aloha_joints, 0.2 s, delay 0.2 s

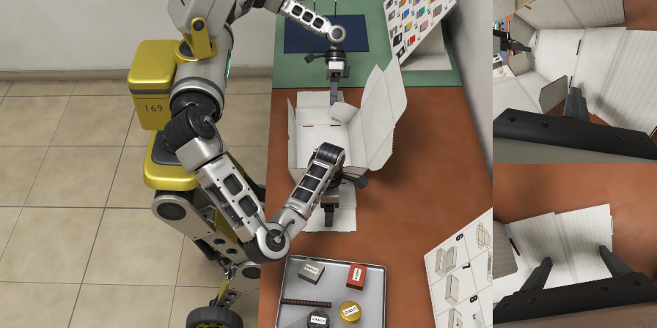R joints 41 38 -65 111 -128 95 -119, 362 -140 15, 1 0 -100, 3 -100 0, 90. L joints 46 69 -71 91 123 -61 1, 387 259 51, -4 -71 -70, -2 70 -71, 0. Torso joints 388. Base. Camera 298 -1066 1221, -11 67 -74, 99 8 -7
[0.798, 1.198, -1.231, 1.592, 2.153, -1.067, 0.014, 0.00, 0.710, 0.658, -1.129, 1.940, -2.232, 1.655, -2.069, 0.81, 0.388, 0.000, 0.000, 0.000]

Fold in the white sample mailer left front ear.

[0.666, 1.371, -1.214, 1.712, 2.264, -0.931, -0.105, 0.00, 0.697, 0.652, -1.143, 1.913, -2.252, 1.629, -2.078, 0.82, 0.387, 0.000, 0.000, 0.000]
